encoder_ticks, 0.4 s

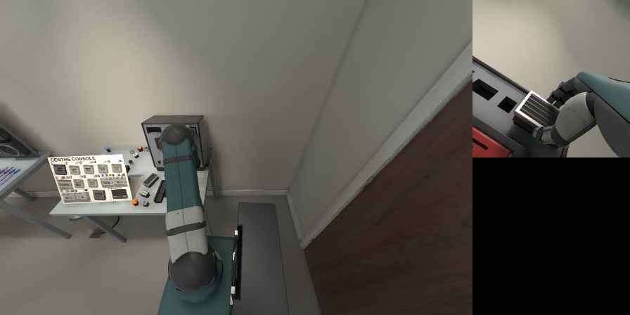R joints 73 54 100 -80 5, 294 -682 333, 33 -88 -35, 4 -35 93, 44, tips 15 17 124, 21 76 125, 4 77 125. Torso joints 707. Base. Head -86 45. Camera -55 91 902, 4 -71 -70, -100 -6 0
2873,2662,3181,1137,2103,44,15,17,124,21,76,125,4,77,125,707,0,0,2048,1064,2555

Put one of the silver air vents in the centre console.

2874,2667,3166,1151,2107,29,18,42,118,21,59,121,4,68,123,707,0,0,2048,1065,2554
